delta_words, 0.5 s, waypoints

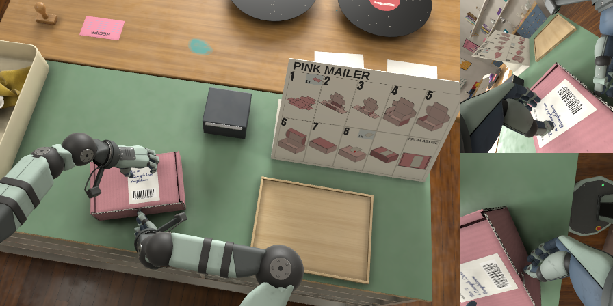R -216 1053 261, -48 36 80, 8 93 -37, 6, tips 13 29 105, 20 47 105, 5 48 105, -8 34 56. L -216 1005 367, 0 100 0, -96 0 -27, 40, tips 13 -13 105, 17 -66 105, 3 -66 105, -11 -66 102. Base. Camera 1100, 1 92 38, 100 -1 0

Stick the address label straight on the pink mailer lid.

R near 1 close 2t499502499i500500500m500500500r500500501 L left 2 down 3 away 16 tipaway 0 open 1t500500500m501499501r500500500 B500500500
